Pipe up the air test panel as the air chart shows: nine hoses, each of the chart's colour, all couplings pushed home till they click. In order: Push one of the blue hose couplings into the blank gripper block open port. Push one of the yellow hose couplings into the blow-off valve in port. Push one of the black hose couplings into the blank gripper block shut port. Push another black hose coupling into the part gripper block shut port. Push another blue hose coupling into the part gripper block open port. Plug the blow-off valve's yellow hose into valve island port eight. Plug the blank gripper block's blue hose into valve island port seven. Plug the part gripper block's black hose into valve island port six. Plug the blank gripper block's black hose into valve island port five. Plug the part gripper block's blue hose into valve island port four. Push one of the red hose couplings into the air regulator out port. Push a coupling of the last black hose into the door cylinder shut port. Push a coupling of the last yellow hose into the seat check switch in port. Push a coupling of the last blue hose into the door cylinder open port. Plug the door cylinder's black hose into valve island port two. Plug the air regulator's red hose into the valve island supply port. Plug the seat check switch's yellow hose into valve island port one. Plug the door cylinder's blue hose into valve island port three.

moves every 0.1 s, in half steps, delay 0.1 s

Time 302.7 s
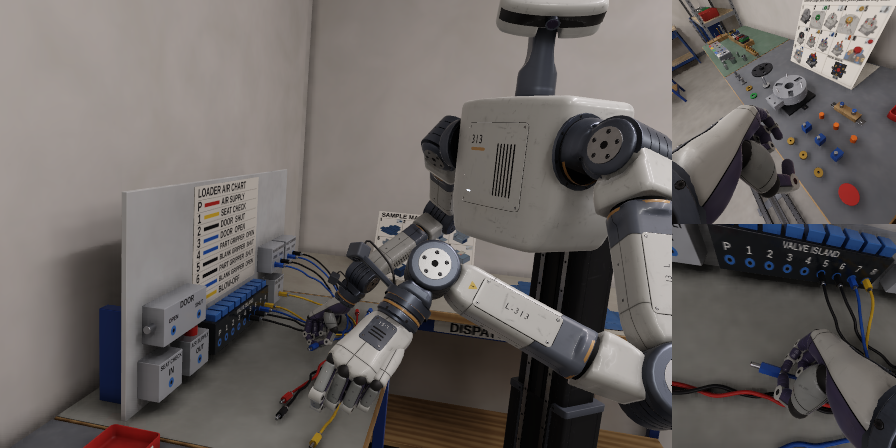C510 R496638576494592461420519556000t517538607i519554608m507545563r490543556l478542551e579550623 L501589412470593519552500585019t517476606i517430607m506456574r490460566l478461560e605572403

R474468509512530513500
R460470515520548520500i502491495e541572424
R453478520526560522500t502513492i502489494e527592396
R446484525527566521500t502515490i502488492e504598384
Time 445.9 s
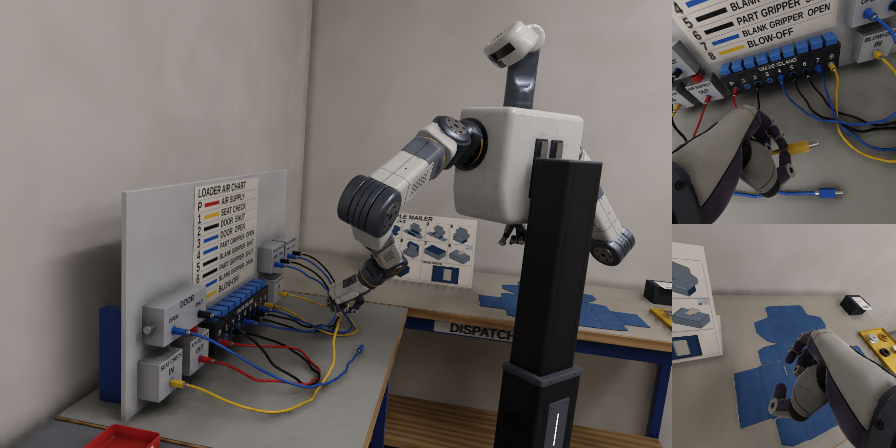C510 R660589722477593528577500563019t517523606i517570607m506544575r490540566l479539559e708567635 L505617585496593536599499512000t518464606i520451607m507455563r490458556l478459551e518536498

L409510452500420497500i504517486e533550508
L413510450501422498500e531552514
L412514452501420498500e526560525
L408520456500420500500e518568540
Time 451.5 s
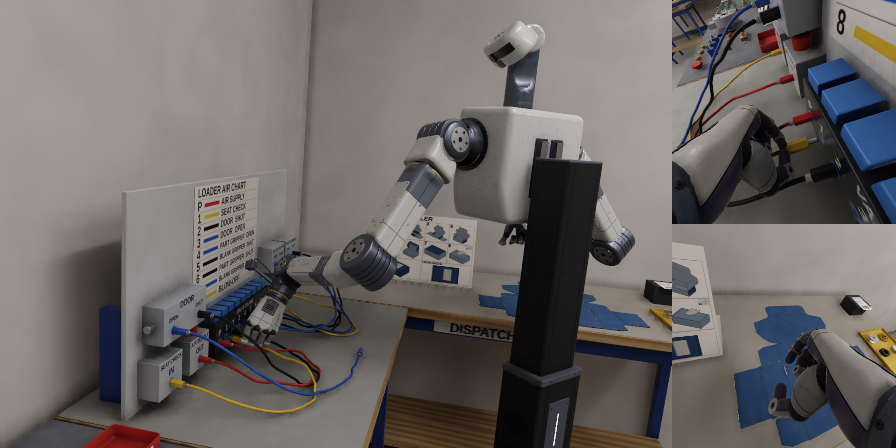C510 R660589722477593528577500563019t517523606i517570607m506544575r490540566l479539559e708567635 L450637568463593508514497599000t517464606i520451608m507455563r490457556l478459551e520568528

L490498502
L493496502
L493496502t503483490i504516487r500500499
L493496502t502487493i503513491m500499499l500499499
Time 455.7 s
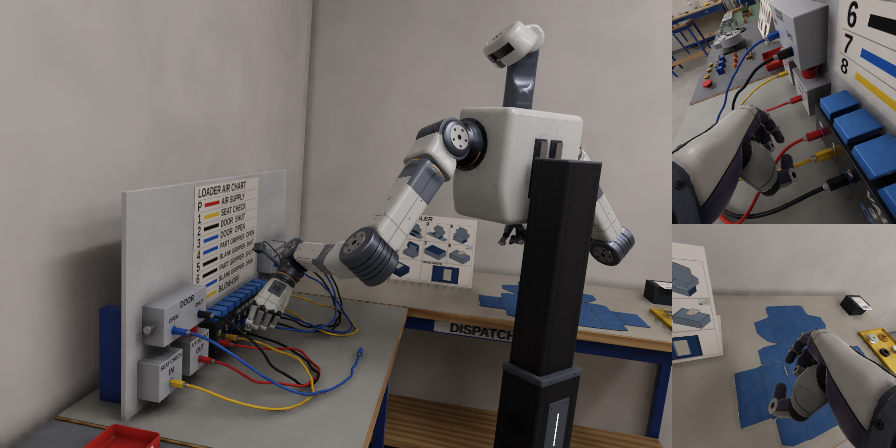C510 R660589722477593528577500563019t517523606i517570607m506544575r490540566l479539559e708568635 L456622565463593505521504598009t518470607i518436608m507457574r490459566l479461560e520562518

L601488525503574497500e512428420
L598490528505574494500e504424432
L600494529505574494500e495420442
L600498532505574494500e487424457
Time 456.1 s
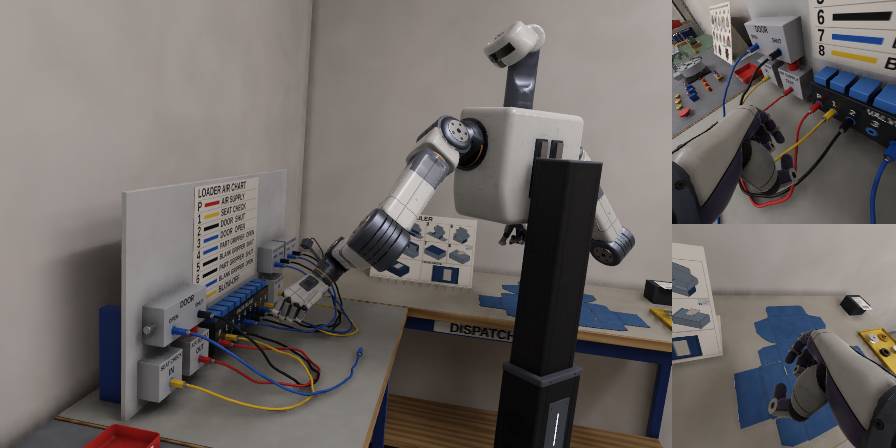C510 R660589722477593528577500563019t517523606i517570607m506544575r490540566l479539559e708567635 L476618570469593520563505577008t518470607i518436608m507457574r490459566l479461560e522549503

L604508533502576494500e487438470
L611518534501576496500e490456481
L617530537501574496500e501482490
L619540538501572498500e510504495
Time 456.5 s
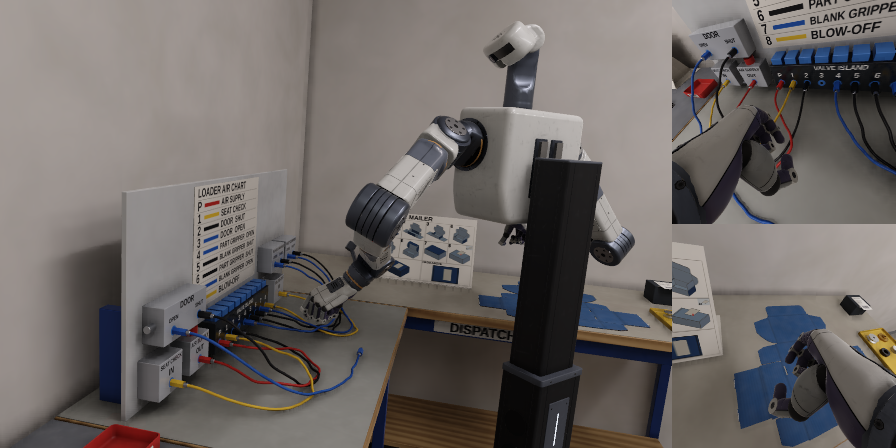C510 R660589722477593528577500563019t517523606i517570607m506544575r490540566l479539559e708568635 L498619576487593533594501535008t518470607i518436608m507457574r490459566l479461560e520537497

L611562537501568498500e521530503
L596580534501560498500e529546510
L561582522501538498500e532548512
L525568508502516501500e526540513
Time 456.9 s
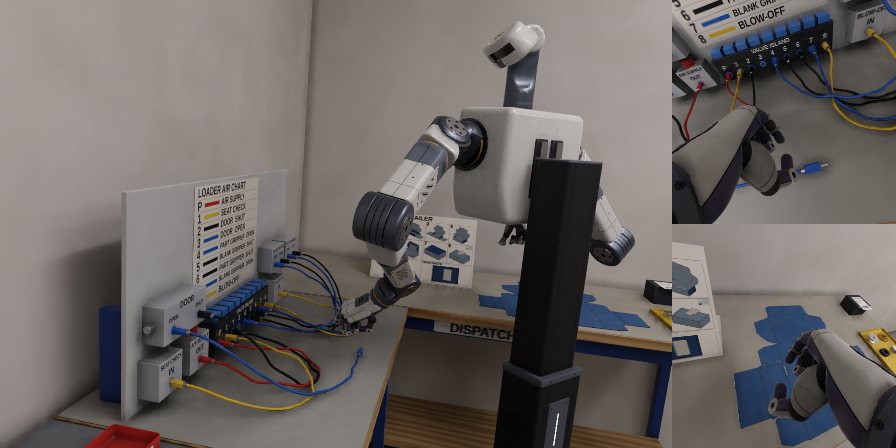C510 R660589722477593528577500563019t517523606i517570607m506544575r490540566l479539559e708568635 L521630583504593535599500490008t518470607i518436608m507457574r490459566l479461560e524541497

L502540501
L499516502
hold
hold
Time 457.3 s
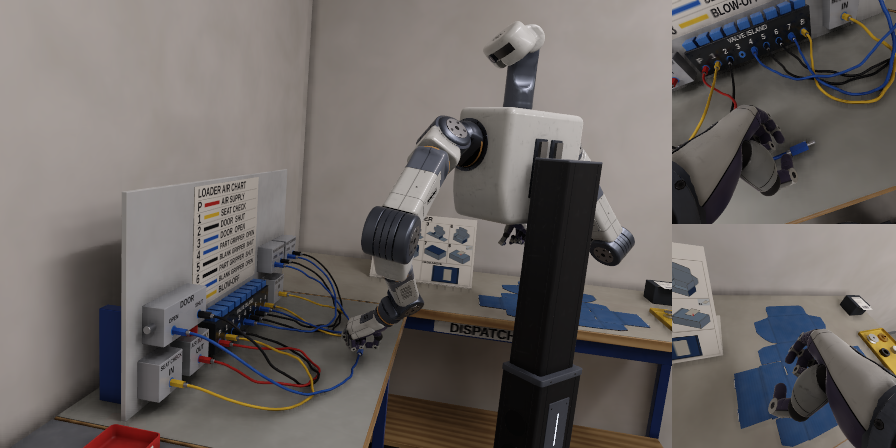C510 R660589722477593528577500563019t517523606i517570607m506544575r490540566l479539559e708568635 L524639585506593536598500482008t518470607i518436608m507457574r490459566l479461560e527547498

hold
L493520502498502499500
L488538505
L490544505
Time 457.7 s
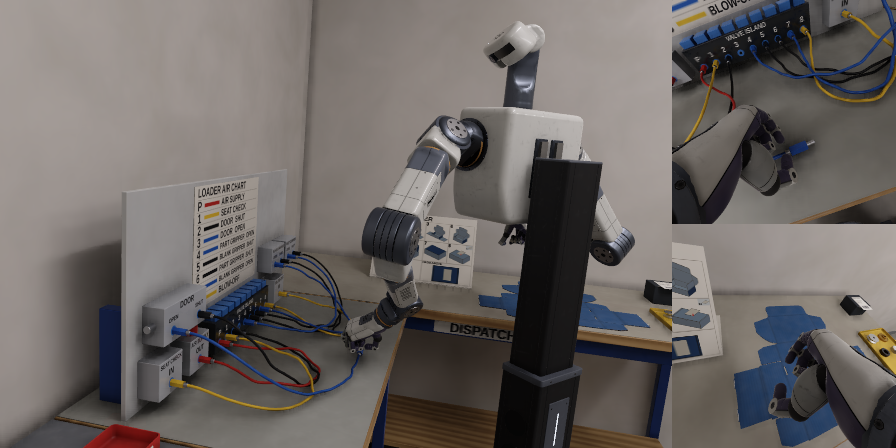C510 R660589722477593528577500563019t517523606i517570607m506544575r490540566l479539559e708568635 L524642585507593535598500482008t518470607i518436608m507457574r490459566l479461560e527547499

L499534502
L503518500
hold
Lt499500499i500502499m500500499
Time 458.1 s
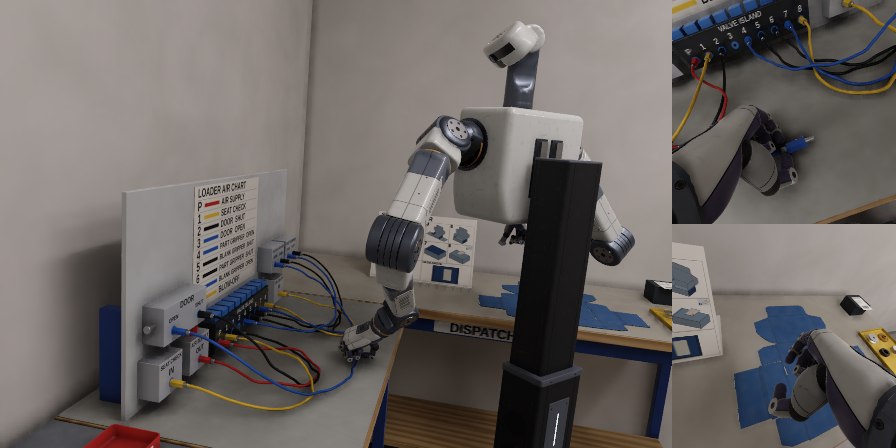C510 R660589722477593528577500563019t517523606i517570607m506544575r490540566l479539559e708568635 L523647585507593535598500482008t518469606i518437608m507457574r490459566l479461560e530551501

L501506498t500497498i501505498m500500497r500500498l500500498
Lt500494497i501508496r500500497
L500502500t501488496i502511495m500500497r500500497l501500497
Lt501485493i503514493m500500497r500500497
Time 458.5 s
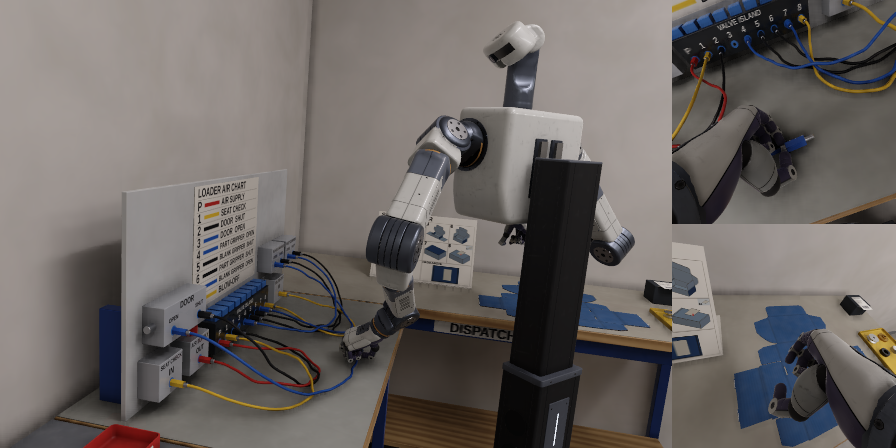C510 R660589722477593528577500563019t517523606i517570607m506544575r490540566l479539559e708568635 L523648585507593535598500482001t518465604i519443605m507457572r490459563l479461558e530551501

L499498502t501488495i502511496m500500497r500500497l501499497
Lt500494498i501506499m500500497r500500497
Lt500497500i501503500m500500497r500500497l500500498
Lt500496499i501505499m500500497r500499497l500500498
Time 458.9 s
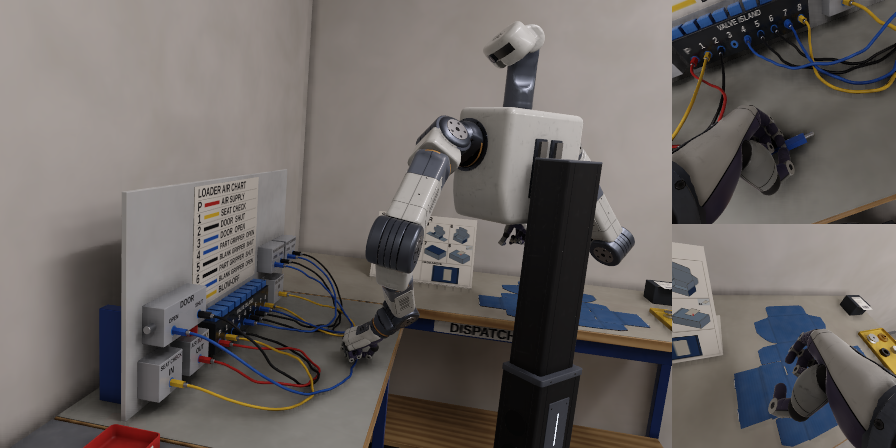C510 R660589722477593528577500563019t517523606i517570607m506544575r490540566l479539559e708568635 L523647585507593535598500482000t518461604i519446605m507457568r490460560l479460555e530551501

Lt500495498i501506498m500500497l500500498
L501498498t500494498m500500497r500499498l500499498
L498494499t500493497i500507497m500499498
L498488499r499499499l500499499
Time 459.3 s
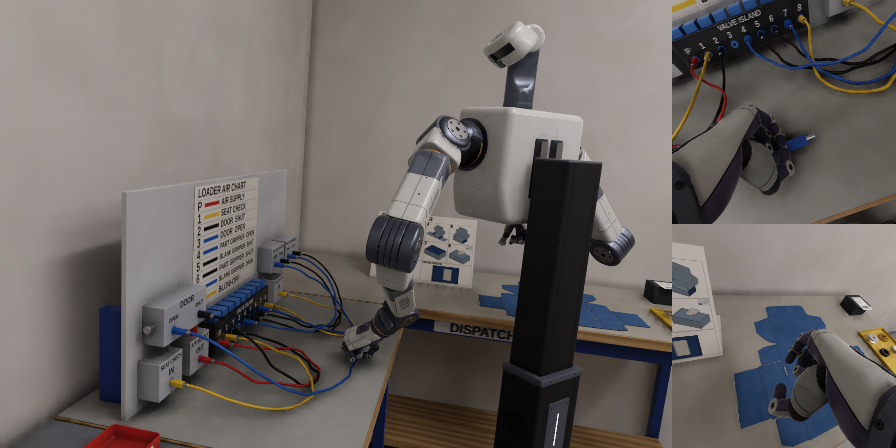C510 R660589722477593528577500563019t517523606i517570607m506544575r490540566l479539559e708568635 L523647585507593535598499482000t519461605i520446606m507457564r490459557l479460552e530551501

L500480500i501507497m500499499l500499499
L501472498r500499499
L500460500t501492496r500499499e480476493
L500450500i502508496e475468492
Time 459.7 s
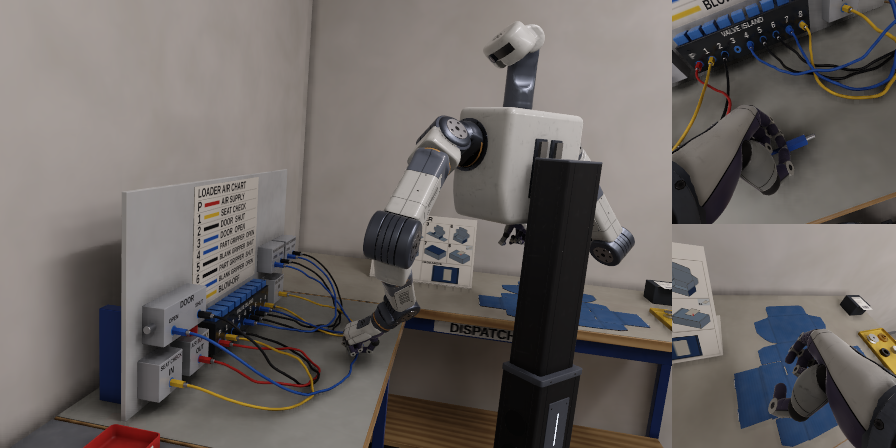C510 R660589722477593528577500563019t517523606i517570607m506544575r490540566l479539559e708568635 L523643585507593535598499482000t518461606i519447607m507455563r490458556l478458551e528549500

L502454501e480472493
Le488484495
L500494500i499507496
hold
